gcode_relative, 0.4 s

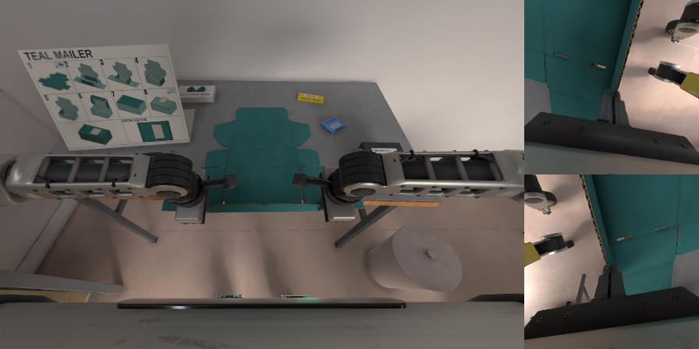R 321 -158 60, 18 0 -98, 98 1 18, 2. L 319 146 58, 18 0 -98, -98 0 -18, 2. Base. Head 0 56. Camera 111 0 520, 56 0 -83, 0 -100 0

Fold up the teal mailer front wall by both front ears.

T1 G91 G1 X0.5 Y-0.1 Z-0.1 A0.0 B-0.2 C-0.1 S17.0
T2 G91 G1 X-0.5 Y-0.1 Z0.5 A-0.5 B-0.2 C-0.1 S17.0
